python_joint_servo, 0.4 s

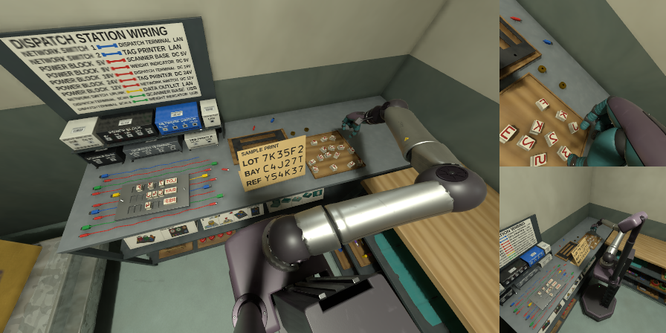R joints 96 66 69 69 139 -47 137, 429 -522 191, 0 -11 -99, 100 -4 0, 25, tips 15 19 124, 15 74 125, 6 43 74, -10 40 66, -21 39 59. Torso joints 758. Base. Camera 8 128 773, 54 -18 -82, -32 -95 0
arm.servo_j([1.671, 1.156, 1.208, 1.203, 2.430, -0.829, 2.399])
arm.gripper.move(0.025)
arm.move_thumb(0.015, 0.019, 0.124)
arm.move_index(0.015, 0.074, 0.125)
arm.move_middle(0.006, 0.043, 0.074)
arm.move_ring(-0.010, 0.040, 0.066)
arm.move_little(-0.021, 0.039, 0.059)
torso.move(0.758)
base.move(0.000, 0.000, 0.000)

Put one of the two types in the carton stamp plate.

arm.servo_j([1.554, 1.396, 1.121, 0.842, 2.390, -0.795, 2.306])
arm.move_middle(0.006, 0.044, 0.074)
